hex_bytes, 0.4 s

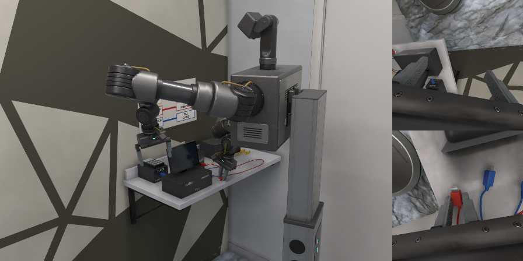R 117 767 1824, -19 97 17, -69 -25 67, 19. L -178 518 1445, 7 97 23, -91 15 -38, 110. Base. Camera 784, -1 27 96, 100 3 0

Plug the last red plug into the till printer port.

80681E8279A87F1800D89800800800800800800000800800800
